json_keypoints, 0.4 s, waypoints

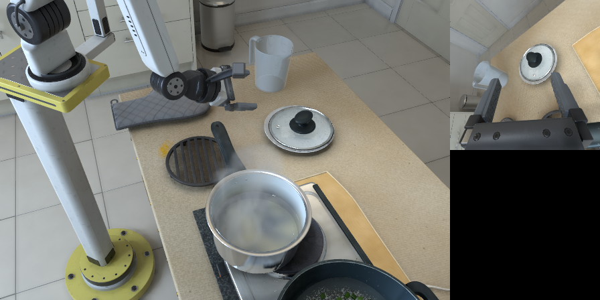R 524 115 265, 56 72 -41, 52 -69 -50, 68. Camera 769 -532 783, -29 64 -71, 91 42 0
{"arm": {"points": [457.1, 28.1, 314.0, 501.2, 145.0, 287.3, 547.3, 84.5, 243.0]}}

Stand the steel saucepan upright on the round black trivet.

{"arm": {"points": [399.2, -39.7, 282.1, 479.2, 59.1, 289.8, 504.2, 7.1, 227.3]}}
